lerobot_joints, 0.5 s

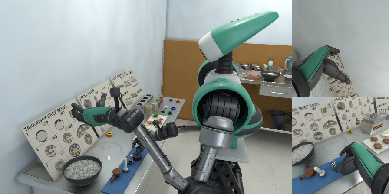R joints -21 13 -30 122 -37 -52 106, 390 -65 89, 52 50 -69, 69 -72 0, 26, tips 15 18 125, 15 75 125, 6 43 74, -10 40 66, -22 39 59. L joints 7 22 22 134 53 -62 94, 477 248 471, 56 -83 10, -81 -51 28, 96, tips 15 12 123, 21 -106 124, 4 -106 125, -13 -107 122, -28 -104 102. Torso joints 415. Base. Camera 83 987 797, 22 -91 -35, -97 -24 1
{"right_j1.pos": -20.9, "right_j2.pos": 12.8, "right_j3.pos": -30.1, "right_j4.pos": 121.6, "right_j5.pos": -37.4, "right_j6.pos": -52.1, "right_j7.pos": 106.0, "right_grip.pos": 27, "right_thumb_x.pos": 15.2, "right_thumb_y.pos": 18.4, "right_thumb_z.pos": 124.8, "right_index_x.pos": 15.4, "right_index_y.pos": 75.5, "right_index_z.pos": 125.1, "right_middle_x.pos": 6.0, "right_middle_y.pos": 43.1, "right_middle_z.pos": 73.7, "right_ring_x.pos": -9.8, "right_ring_y.pos": 39.9, "right_ring_z.pos": 66.0, "right_little_x.pos": -21.6, "right_little_y.pos": 39.1, "right_little_z.pos": 59.1, "left_j1.pos": 6.7, "left_j2.pos": 21.7, "left_j3.pos": 21.6, "left_j4.pos": 133.7, "left_j5.pos": 53.4, "left_j6.pos": -61.7, "left_j7.pos": 93.5, "left_grip.pos": 100, "left_thumb_x.pos": 15.1, "left_thumb_y.pos": 12.0, "left_thumb_z.pos": 123.1, "left_index_x.pos": 21.1, "left_index_y.pos": -105.7, "left_index_z.pos": 124.2, "left_middle_x.pos": 4.0, "left_middle_y.pos": -106.2, "left_middle_z.pos": 125.3, "left_ring_x.pos": -12.6, "left_ring_y.pos": -106.9, "left_ring_z.pos": 121.5, "left_little_x.pos": -28.1, "left_little_y.pos": -104.4, "left_little_z.pos": 102.2, "t1.pos": 414.9, "forward.pos": 0.0, "left.pos": 0.0, "turn_left.pos": 0.0}

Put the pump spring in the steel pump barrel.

{"right_j1.pos": -19.4, "right_j2.pos": 12.6, "right_j3.pos": -31.5, "right_j4.pos": 118.9, "right_j5.pos": -38.2, "right_j6.pos": -51.5, "right_j7.pos": 107.8, "right_grip.pos": 27, "right_thumb_x.pos": 15.3, "right_thumb_y.pos": 18.4, "right_thumb_z.pos": 124.8, "right_index_x.pos": 15.4, "right_index_y.pos": 75.5, "right_index_z.pos": 125.0, "right_middle_x.pos": 6.0, "right_middle_y.pos": 43.1, "right_middle_z.pos": 73.8, "right_ring_x.pos": -9.8, "right_ring_y.pos": 39.8, "right_ring_z.pos": 65.4, "right_little_x.pos": -21.2, "right_little_y.pos": 39.0, "right_little_z.pos": 58.8, "left_j1.pos": 6.8, "left_j2.pos": 21.8, "left_j3.pos": 21.5, "left_j4.pos": 133.6, "left_j5.pos": 53.4, "left_j6.pos": -61.8, "left_j7.pos": 93.6, "left_grip.pos": 100, "left_thumb_x.pos": 15.0, "left_thumb_y.pos": 12.0, "left_thumb_z.pos": 123.1, "left_index_x.pos": 21.1, "left_index_y.pos": -105.6, "left_index_z.pos": 124.2, "left_middle_x.pos": 4.0, "left_middle_y.pos": -106.2, "left_middle_z.pos": 125.3, "left_ring_x.pos": -12.6, "left_ring_y.pos": -106.9, "left_ring_z.pos": 121.5, "left_little_x.pos": -28.1, "left_little_y.pos": -104.4, "left_little_z.pos": 102.2, "t1.pos": 414.3, "forward.pos": -0.1, "left.pos": 0.0, "turn_left.pos": 0.0}
